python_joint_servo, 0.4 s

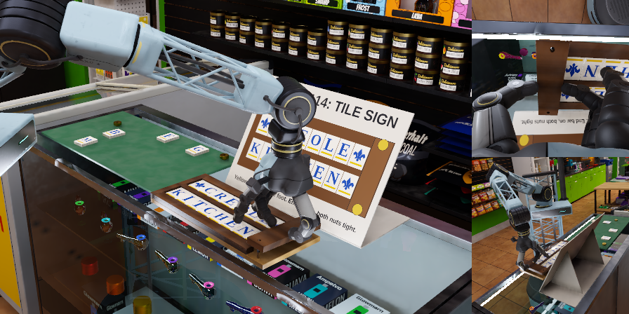R joints 42 60 57 82 -50 66 -116, 824 -131 51, -1 4 -100, -73 68 4, 39, tips 0 -33 158, 30 100 174, 0 29 160, -30 107 171. Torso joints 580. Camera 817 -1238 678, -7 92 -39, 100 8 1
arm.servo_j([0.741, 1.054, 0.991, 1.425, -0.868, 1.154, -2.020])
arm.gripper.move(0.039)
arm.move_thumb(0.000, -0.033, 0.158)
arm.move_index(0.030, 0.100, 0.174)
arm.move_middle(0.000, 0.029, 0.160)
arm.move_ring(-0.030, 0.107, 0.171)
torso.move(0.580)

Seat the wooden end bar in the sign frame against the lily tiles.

arm.servo_j([0.741, 1.057, 0.989, 1.428, -0.870, 1.148, -2.018])
arm.gripper.move(0.024)
arm.move_thumb(0.000, -0.030, 0.157)
arm.move_index(0.030, 0.101, 0.173)
arm.move_middle(0.000, 0.024, 0.159)
arm.move_ring(-0.030, 0.111, 0.168)
